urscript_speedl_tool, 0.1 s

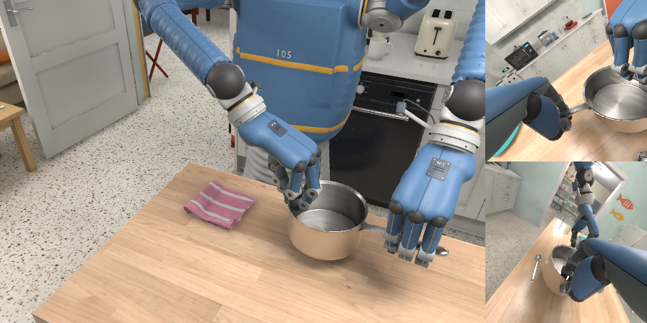R 127 615 750, 11 99 -8, 82 -13 -56, 0, tips 27 63 197, 41 88 199, 12 88 200, -19 69 90. L 335 622 609, 1 100 0, 56 -1 83, 0, tips 27 -69 194, 37 -88 199, 8 -82 196, -22 -91 192. Camera 737, 0 57 82, 100 -1 0

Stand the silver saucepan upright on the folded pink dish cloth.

speedl(in_tool([0.001, -0.103, -0.027, 0.00, 0.00, 0.00]), a=5) # right
rq_move(255) # right
set_thumb([0.000, 0.000, 0.000]) # right
set_index([0.000, 0.000, 0.000]) # right
set_middle([0.000, 0.000, 0.000]) # right
set_ring([0.000, 0.000, 0.000]) # right
speedl(in_tool([0.100, -0.003, -0.016, 0.00, 0.00, 0.00]), a=5) # left
rq_move(255) # left
set_thumb([0.000, 0.000, 0.000]) # left
set_index([0.000, 0.000, 0.000]) # left
set_middle([0.000, 0.000, 0.000]) # left
set_ring([0.000, 0.000, 0.000]) # left
